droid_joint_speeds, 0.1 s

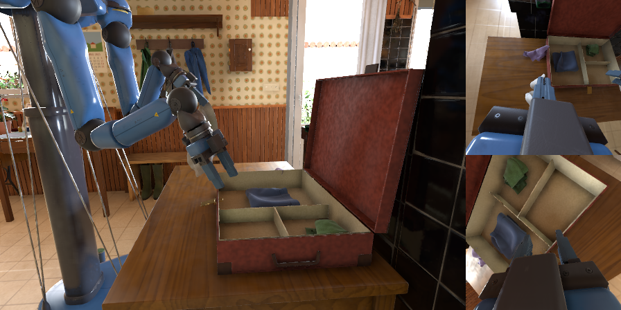R joints 23 3 110 6 -87 23, 518 -372 164, 46 -8 -89, -63 -73 -26, 50. L joints -39 4 140 -21 -102 17, 451 10 347, 70 -13 -70, -18 -98 0, 2. Torso joints 705. Base. Camera 505 -1019 388, 5 97 -24, 100 -6 -2

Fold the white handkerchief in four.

[-0.12, 0.19, -0.12, 0.24, -0.54, 0.56, 0.47, 0.01, 0.00, 0.00, 0.00, 0.00, 0.00, 1.00, 0.000, 0.000, 0.000, 0.00]
